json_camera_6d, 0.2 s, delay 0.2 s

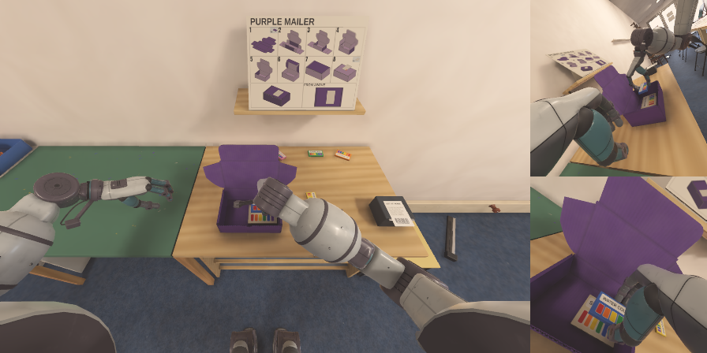R -1 109 730, 0 64 76, -1 -76 64, 47, tips 21 21 153, 30 89 154, 6 89 154. L -376 88 664, 33 46 82, -82 58 1, 35, tips 22 -30 153, 30 -86 154, 6 -86 154. Base. Head 0 50. Camera 1543, 0 -64 -77
{"right": {"position": [-0.001, 0.109, 0.730], "rotation": [-1.000, 0.005, -0.003, -0.005, -0.764, 0.645], "gripper": 0.047, "thumb": [0.021, 0.021, 0.153], "index": [0.030, 0.089, 0.154], "middle": [0.006, 0.089, 0.154]}, "left": {"position": [-0.376, 0.088, 0.664], "rotation": [0.471, 0.675, -0.568, -0.817, 0.577, 0.009], "gripper": 0.035, "thumb": [0.022, -0.030, 0.153], "index": [0.030, -0.086, 0.154], "middle": [0.006, -0.086, 0.154]}, "base": [0.000, 0.000, 0.000], "head": [-0.001, 0.874]}

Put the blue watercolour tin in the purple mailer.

{"right": {"position": [-0.016, 0.157, 0.789], "rotation": [-1.000, -0.001, -0.004, -0.002, -0.769, 0.639], "gripper": 0.032, "thumb": [0.021, 0.034, 0.151], "index": [0.030, 0.080, 0.153], "middle": [0.006, 0.085, 0.153]}, "left": {"position": [-0.375, 0.088, 0.664], "rotation": [0.471, 0.675, -0.568, -0.816, 0.578, 0.010], "gripper": 0.035, "thumb": [0.022, -0.030, 0.153], "index": [0.030, -0.086, 0.154], "middle": [0.006, -0.086, 0.154]}, "base": [0.000, 0.000, 0.000], "head": [-0.001, 0.874]}
